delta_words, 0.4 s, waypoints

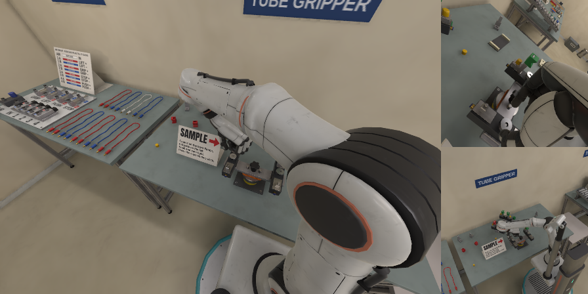R 59 466 396, 0 100 0, 96 0 -27, 30, tips 21 31 176, 22 102 178, 9 61 105, -14 57 94, -31 56 84. Base. Camera 643, 0 76 65, 100 0 0

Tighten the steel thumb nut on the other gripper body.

R right 4 up 7 away 10 ccw 40 open 1t500500500i500500500m500500500r500500500l501500501 B500500500
